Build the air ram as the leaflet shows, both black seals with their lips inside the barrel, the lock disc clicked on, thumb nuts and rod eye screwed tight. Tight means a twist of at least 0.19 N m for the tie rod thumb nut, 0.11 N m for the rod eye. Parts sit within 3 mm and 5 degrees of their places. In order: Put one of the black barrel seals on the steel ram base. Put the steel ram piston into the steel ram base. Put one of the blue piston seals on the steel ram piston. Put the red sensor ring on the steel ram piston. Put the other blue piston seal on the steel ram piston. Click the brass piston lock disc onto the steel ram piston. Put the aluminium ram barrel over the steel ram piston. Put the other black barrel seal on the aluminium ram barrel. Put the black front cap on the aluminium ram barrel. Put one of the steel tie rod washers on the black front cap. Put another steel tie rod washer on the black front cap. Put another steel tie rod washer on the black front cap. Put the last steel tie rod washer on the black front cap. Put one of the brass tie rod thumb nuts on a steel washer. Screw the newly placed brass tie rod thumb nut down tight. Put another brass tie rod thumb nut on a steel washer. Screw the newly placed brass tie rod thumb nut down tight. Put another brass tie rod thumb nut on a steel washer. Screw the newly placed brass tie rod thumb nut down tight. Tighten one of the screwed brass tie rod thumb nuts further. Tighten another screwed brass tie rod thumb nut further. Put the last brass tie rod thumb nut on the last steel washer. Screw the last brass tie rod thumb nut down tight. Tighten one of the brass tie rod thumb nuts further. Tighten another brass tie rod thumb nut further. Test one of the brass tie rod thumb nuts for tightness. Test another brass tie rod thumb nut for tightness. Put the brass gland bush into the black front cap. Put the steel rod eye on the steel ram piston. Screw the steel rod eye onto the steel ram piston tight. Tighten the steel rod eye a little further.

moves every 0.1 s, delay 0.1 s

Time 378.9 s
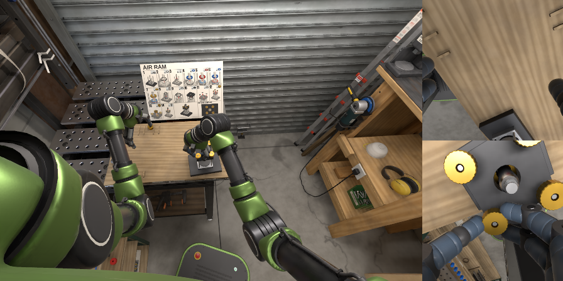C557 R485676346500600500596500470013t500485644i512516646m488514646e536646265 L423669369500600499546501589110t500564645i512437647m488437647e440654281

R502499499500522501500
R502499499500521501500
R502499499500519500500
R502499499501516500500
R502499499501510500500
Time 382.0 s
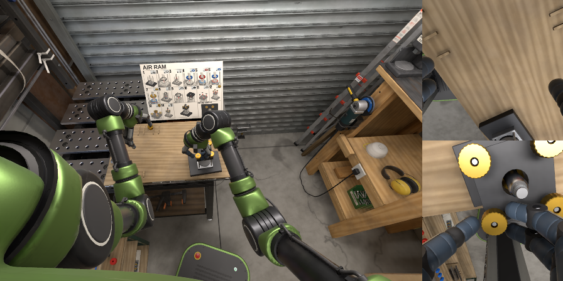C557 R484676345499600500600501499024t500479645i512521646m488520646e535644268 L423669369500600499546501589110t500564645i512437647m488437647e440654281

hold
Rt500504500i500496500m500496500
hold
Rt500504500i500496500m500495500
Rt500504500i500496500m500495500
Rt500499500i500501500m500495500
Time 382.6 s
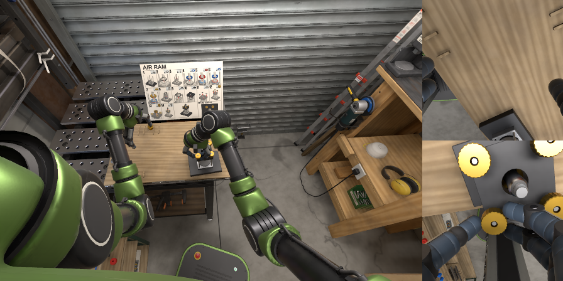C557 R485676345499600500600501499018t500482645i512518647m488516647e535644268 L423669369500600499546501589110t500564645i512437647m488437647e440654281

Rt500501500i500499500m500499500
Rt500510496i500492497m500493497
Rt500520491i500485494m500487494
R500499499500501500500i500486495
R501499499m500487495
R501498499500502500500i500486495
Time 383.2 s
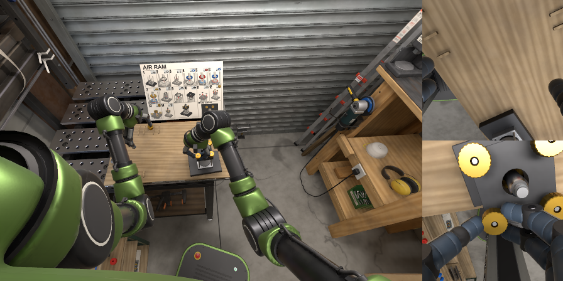C557 R485676345500600500600500498014t500484644i512516646m488514646e535644268 L423669369500600499546501589110t500564645i512437647m488437647e440654281

R501498499500504500500t500518492m500486494
R501499499500508500500i500485494
R501499499500512500500t500521490i500483493m500484493
R501499499500515500500t500523489i500481493m500482492
R501498499500518500500m500481492
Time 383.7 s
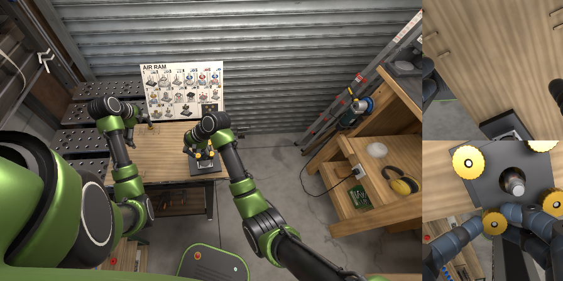C557 R484676345500600500599500488014t500484644i512516646m488514646e535645267 L423669369500600499546501589110t500564645i512437647m488437647e440654281

R501498499501521500500
R501498499501522500500i500482492m500482492
R502499499501522500500
R502499499500521500500
R502499499500517501500
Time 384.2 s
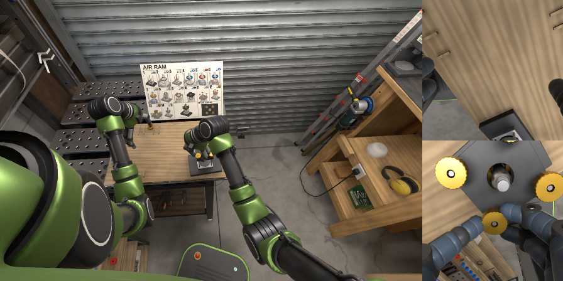C557 R485676346500600500590500457013t500484644i512515646m488513646e536647263 L423669369500600499546501589110t500564645i512437647m488437647e440654281

hold
hold
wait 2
Rt500512495i500490496m500491496
Rt500499500i500499500m500499500
Rt500499500i500501500m500501500
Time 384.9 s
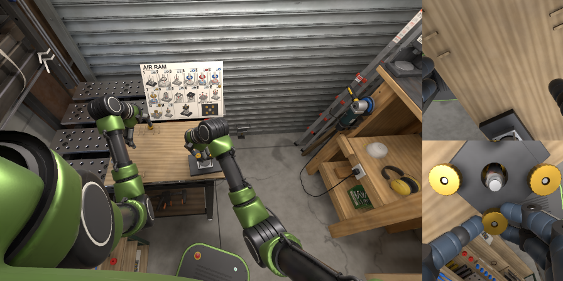C557 R485676346499600500587501450014t500484644i512516646m488514646e536647262 L423669369500600499546501589110t500564645i512437647m488437647e440654281

Rt500498500i500503500m500502500
R501499499t500498500i500504500m500504500
Rt500498500
Rm500503500
Rm500503500
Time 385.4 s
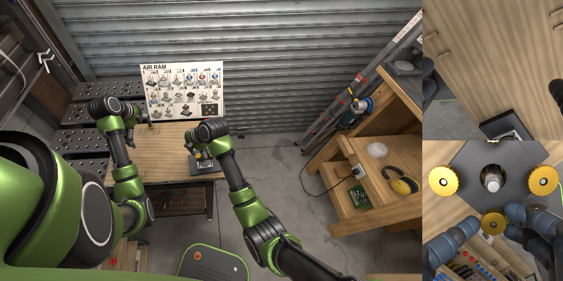C557 R485676346499600500586501449022t500479645i512520646m488518646e536647262 L423669369500600499546501589110t500564645i512437647m488437647e440654281

Rt500499500i500501500m500503500
Rt500498500i500502500m500503500
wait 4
R501492499
R501484498500499499500
R504482499500495500500
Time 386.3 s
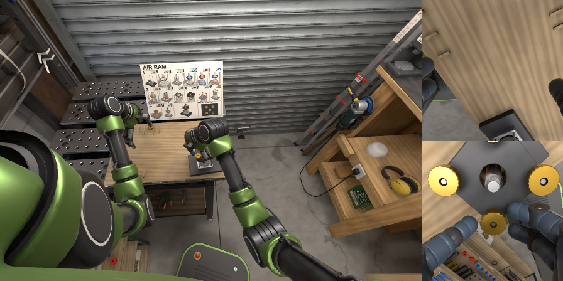C557 R485676346499600500586500449028t500477645i512523647m488522646e536647262 L423669369500600499546501589110t500564645i512437647m488437647e440654281

R507485500500489500500
R510490501500483500500
R512493501500479500500
R513496501500477500500
R513498500500477500500
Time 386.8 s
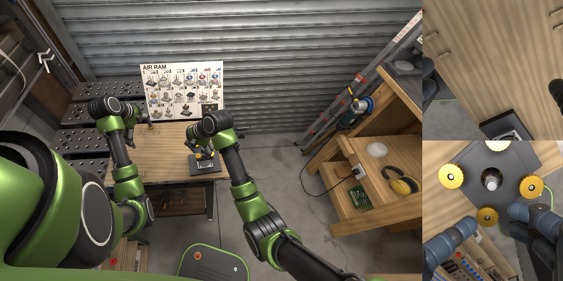C557 R487670346500600500594500465028t500477645i512523647m488522646e536646266 L423669369500600499546501589110t500564645i512437647m488437647e440654281

R513498500500477500500
R512498500500477500500
R512499501500477500500
R512499501500477500500
R513500501500477500500
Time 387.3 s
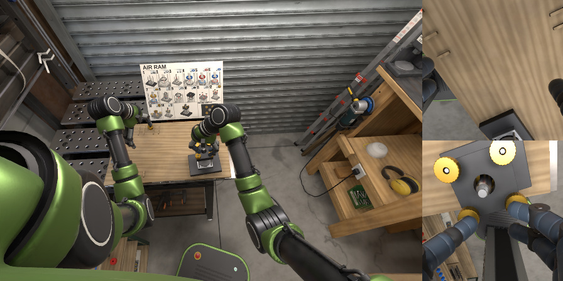C557 R492670347500600500600500499028t500477645i512523647m488522646e538644270 L423669369500600499546501589110t500564645i512437647m488437647e440654281

R514500501500477500500
R513502500499479500500
R511503500500482500500
R507502499500489500500
R504501499
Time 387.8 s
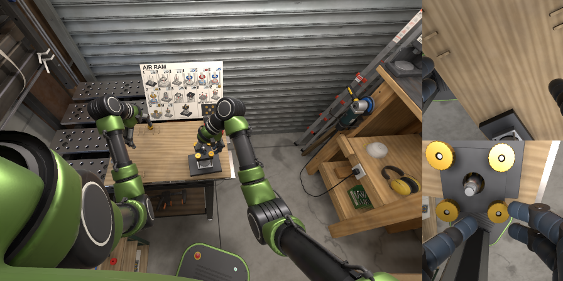C557 R498670348500600500595500531028t500477645i512523647m488522646e539641274 L423669369500600499546501589110t500564645i512437647m488437647e440654281

hold
hold
hold
R500505498
R501511497
R501515497
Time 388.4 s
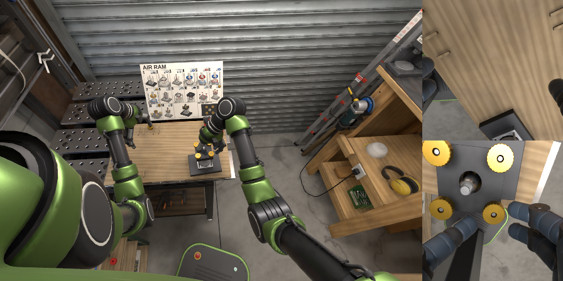C557 R498671348500600500594500535028t500477645i512523647m488522646e539641275 L423669369500600499546501589110t500564645i512437647m488437647e440654281

R501513498
R501508499
hold
hold
hold
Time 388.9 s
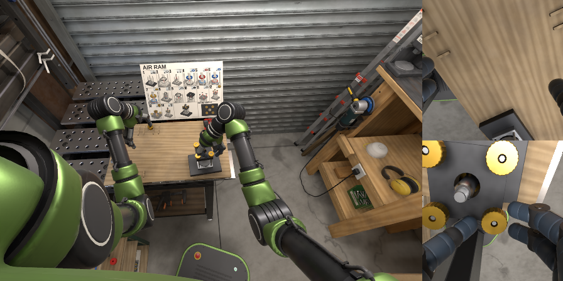C557 R498676348500600500594500535028t500477645i512523647m488522646e539642273 L423669369500600499546501589110t500564645i512437647m488437647e440654281

Rt500503500i500496500m500497500
R500499498i500495500m500496500
Rt500504500i500495500
R500499499500499500500t500503500i500495500m500496500
Rt500504501i500498500m500496501
R501499499500500500500i500500499m500496501
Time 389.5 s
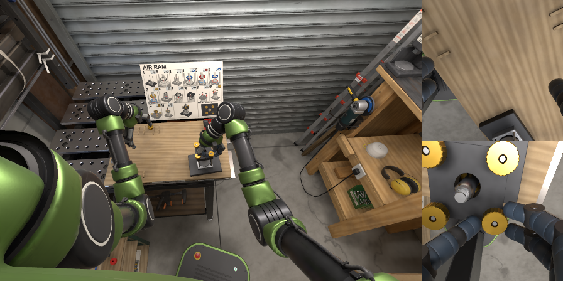C557 R498676348500600500594500535019t500481645i512518647m488517646e539642274 L423669369500600499546501589110t500564645i512437647m488437647e440654281

Rt500499500i500499500m500499500
R501500498500501500500t500509496i500491497m500493497
R501500498500501500500t500518492i500484495m500486494
R500500498500502500500t500522490i500482493m500483493
R500499498500503500500t500521490m500484493
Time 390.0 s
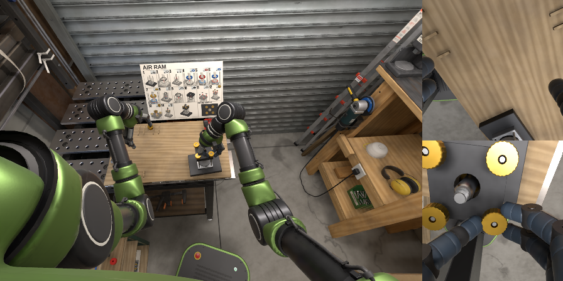C557 R498676348500600500594500535015t500483645i512516646m488515646e539642273 L423669369500600499546501589110t500564645i512437647m488437647e440654281

R501499499500506500500t500522489i500481492m500482492
R501499499500509500500t500523488i500480491m500481491
R501499499500513500500i500480492
R501499499500517501500
R501499499500520501500
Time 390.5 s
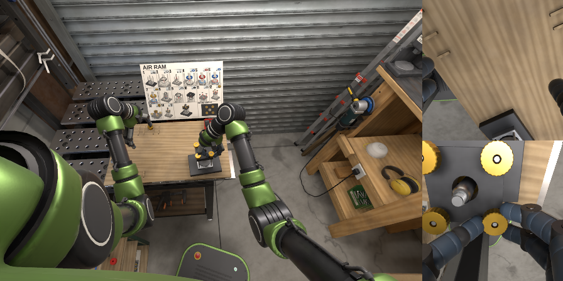C557 R498676348500600500597500526013t500484644i512515646m488515646e540643272 L423669369500600499546501589110t500564645i512437647m488437647e440654281

R501499499501522500500
R501499499501521500500
R501499499500516500500
R501499499500510501500
hold
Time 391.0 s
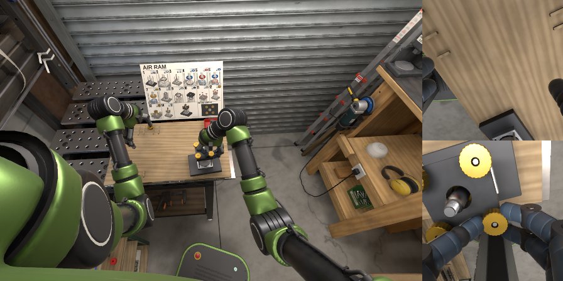C557 R498676348500600500600500496013t500484644i512515646m488515646e541645268 L423669369500600499546501589110t500564645i512437647m488437647e440654281

R501499499500503500500
R501499499500503500500
R501499499500503500500
hold
hold
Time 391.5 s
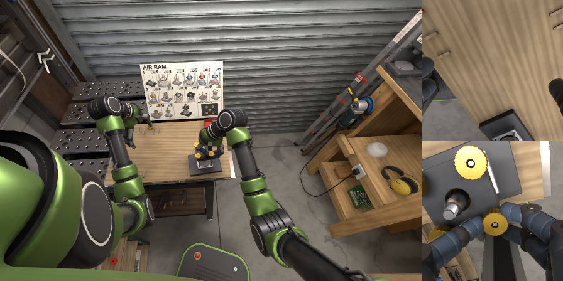C557 R498676348500600500600500492013t500484644i512515646m488515646e541646267 L423669369500600499546501589110t500564645i512437647m488437647e440654281

hold
Rt500512495i500490496m500490496 L508495498t500491500i500507500m500507500
R501498499t500500501i500499500m500499500 L517491496t500488500i500511500m500511500
R501495498t500499500i500501500m500501500 L532489494500501500500t500488500i500511500m500511500
R501490498t500498500i500503500m500502500 L545490492500502500500t500488500i500511500m500511500
R503485497500502500500t500497499i500504500m500503499 L560493491500503500500t500488500i500511500m500511500
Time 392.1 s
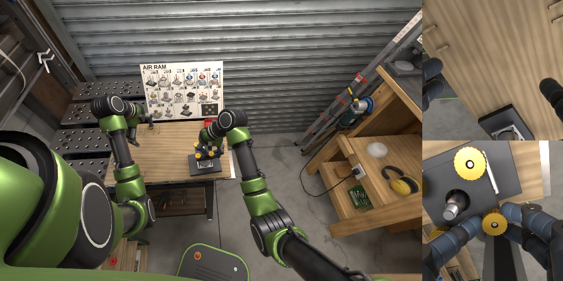C557 R498676348500600500600500492017t500482645i512516647m488517647e541646267 L428667368500600499546501589089t500553645i512447647m488447647e442654281

R506480495500503500500 L569495489500504500500t500488500i500511500m500511500
R516480487500506500500i500503500m500503500 L574498488500504500500t500488500i500511500m500511500
R528482478500509500500t500498501m500503501 L575500488500505500500t500488500i500512500m500512500
R540486468500515500500t500498501i500502500 L573503488t500488500i500512500m500512500
R549488462500519500500t500498501 L569505489501504499500t500489500i500512500m500512500
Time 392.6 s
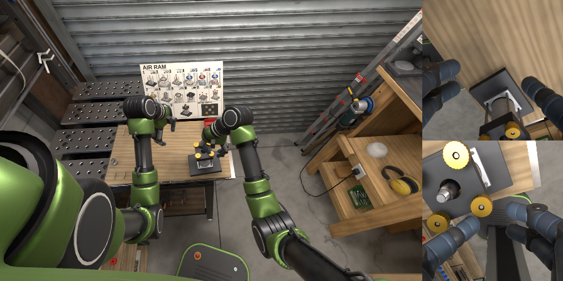C557 R503669345500600500599500485025t500479645i512521647m488520646e542647265 L456666364499600499551501586054t500535646i512463647m488463647e449656276

R551491460500521500500m500501500 L559508489t500495500i500506500m500507500
R551494461500522500500t500499500m500501500 L548509491500502499500t500496500i500506500m500506500
R550496462500523500500 L533510494500502499500t500496499i500503499m500503499
R549498462499523499500 L520510496t500490497i500508498m500507498
R550500461499523499500 L509507498t500497499i500503499m500503499
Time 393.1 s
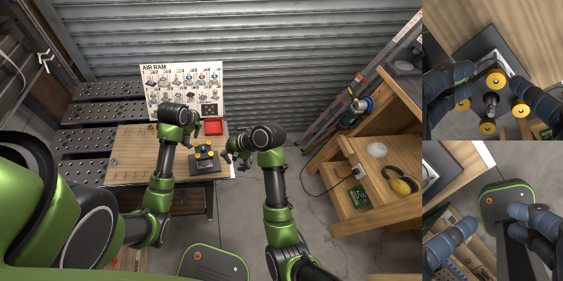C557 R523665329499600501590501456028t500477645i512522647m488522647e550655248 L480669361500600499554501584032t500524645i512475647m488475647e452656273

R550502461499522499500 Lt500502501i500501500m500501500
R548504463500519499500 L501500499t500505502m500499501
R542506467500515499500 Li500499501
R531508475500510499500
R520508484499507499500
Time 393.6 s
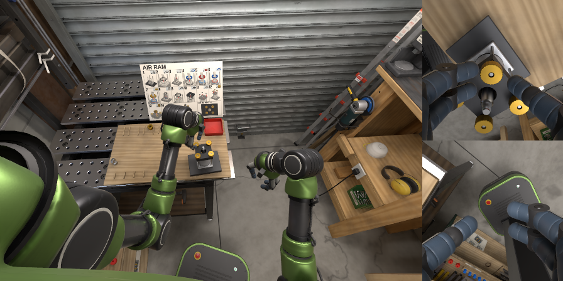C557 R544666313499600501572501431028t500477645i512522647m488522647e554658228 L482671360500600499555500584028t500523646i512478646m488478647e453656272

R510506492
hold
R501501498500500500500
hold
hold
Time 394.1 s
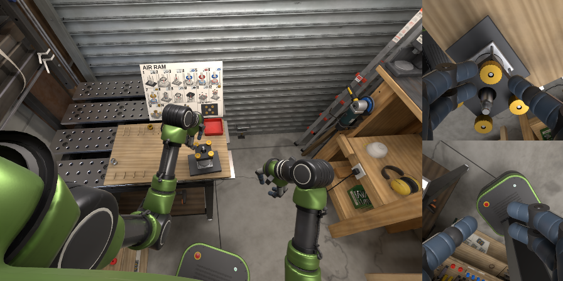C557 R549669309500600500568500427028t500477645i512522647m488522647e554658223 L482671360500600499555500584029t500524646i512478647m488478647e453656272

hold
hold
hold
R499500500
hold
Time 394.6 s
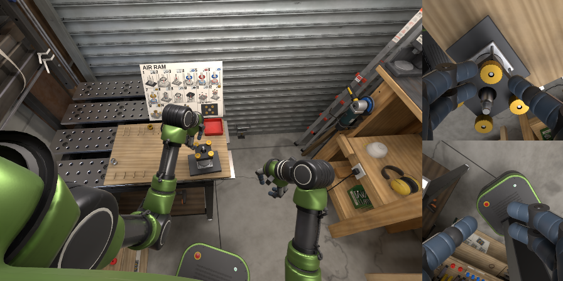C557 R549669309500600500568500427028t500477645i512522647m488522647e554658223 L482671360500600499555500584029t500524646i512478647m488478647e453656273

R499500500
hold
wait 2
L501505498
L501511498501500501500
L501514498
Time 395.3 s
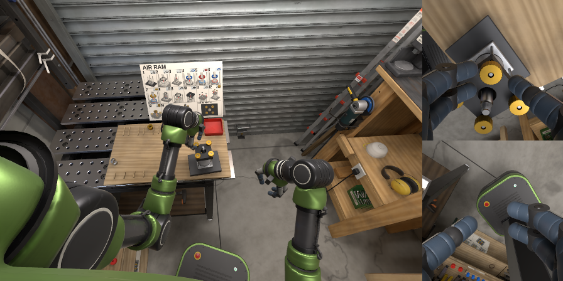C557 R549669310500600500568500427028t500477645i512522647m488522647e554658223 L482672360500600499555500584029t500524646i512478647m488478647e453656272

L500513499
L500509499
hold
hold
hold
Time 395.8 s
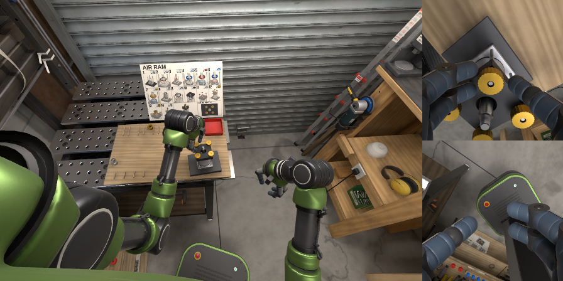C557 R549669310500600500568500427028t500477645i512522647m488522647e554658223 L483676360499600500555500584029t500524646i512478647m488478647e452657270

Lt500495500i500505500m500504500
L500499500500500499500m500505500
Lt500494500i500505500m500505500
Lt500494500i500506500m500505500
Lt500494500i500501500m500505500
Lt500495498i500505498m500504499
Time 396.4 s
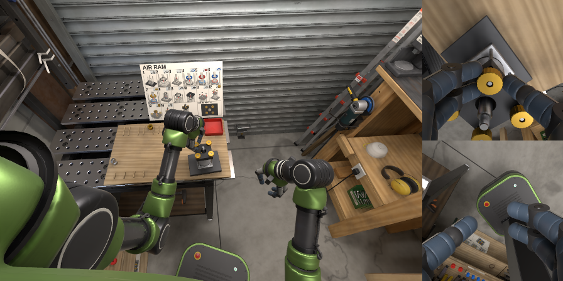C557 R549669310500600500568500427028t500477645i512522647m488522647e554658223 L483676361500600500555500584018t500517646i512482648m488483647e452657270

Lt500486494i500513495m500511496
L500499499500501500500t500477488i500520492m500518492
Lt500475486i500522490m500520491
L499499499500502500500t500475487i500523490m500520491
L499498499500503500500
L499498499501506500500
L500498498501509500500
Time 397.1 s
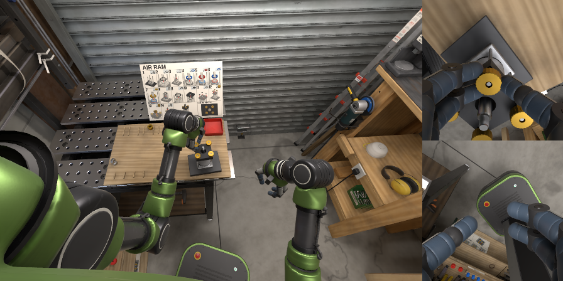C557 R549669309500600500568500427028t500477645i512522647m488522647e554658223 L483676360500600500557500582014t500515645i512483647m488485646e452657270

L500498498500513500500
L499498499500518500500
L499498499500520500500
L499498500501515499500i500524490m500517493
hold
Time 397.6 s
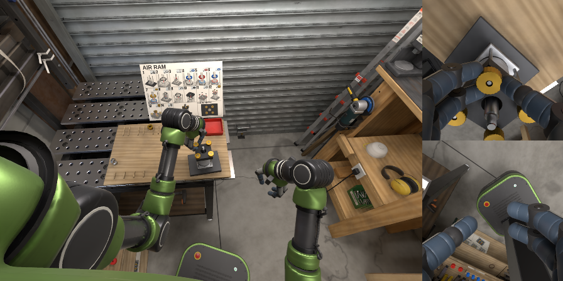C557 R549669310500600500568500427028t500477645i512522647m488522647e554658223 L483676360500600500574500568013t500514645i512482647m488487646e452656272

hold
L498499500500501500500
hold
hold
L498498500500507500500
L499498500500514500500
